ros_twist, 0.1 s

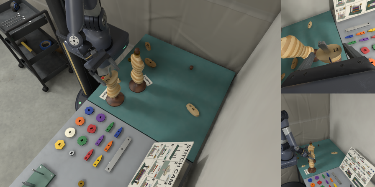R 295 -187 218, 71 2 -71, 2 -100 0, 98. Base. Camera 727 -592 986, -28 44 -85, 84 55 1

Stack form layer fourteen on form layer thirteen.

twist: {linear: {x: -0.061, y: 0.011, z: 0.059}, angular: {x: -0.02, y: 0.10, z: -0.04}}
gripper: {position: 0.098}
cmd_vel: {linear: {x: 0.000, y: 0.000}, angular: {z: 0.00}}
